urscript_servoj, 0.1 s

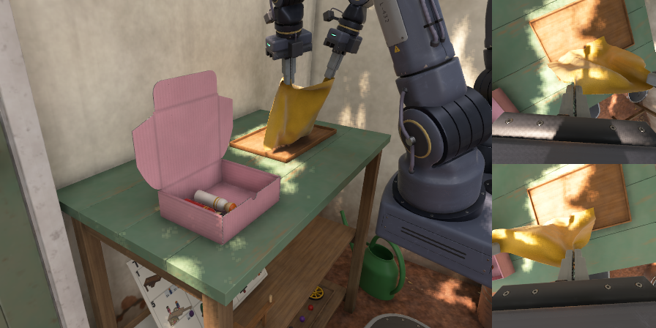R joints -57 27 -45 98 6 52 13, 478 -75 236, 24 17 -96, -1 -98 -17, 2. L joints -23 27 -6 87 -7 62 -1, 503 80 238, 12 -23 -97, -35 -92 17, 2. Torso joints 529. Base. Camera -128 836 427, 66 -63 -41, -69 -73 0
servoj([-0.9950, 0.4652, -0.7865, 1.7081, 0.1080, 0.9018, 0.2276]) # right
rq_move(251) # right
servoj([-0.4001, 0.4670, -0.1060, 1.5187, -0.1153, 1.0799, -0.0093]) # left
rq_move(250) # left
set_torso([0.529])
set_base([0.000, 0.000, 0.0000])

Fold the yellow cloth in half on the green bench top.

servoj([-0.9944, 0.4231, -0.7796, 1.6718, 0.0861, 0.9872, 0.1889]) # right
rq_move(255) # right
servoj([-0.4754, 0.4063, -0.1382, 1.5544, -0.1359, 1.1029, 0.1778]) # left
rq_move(255) # left
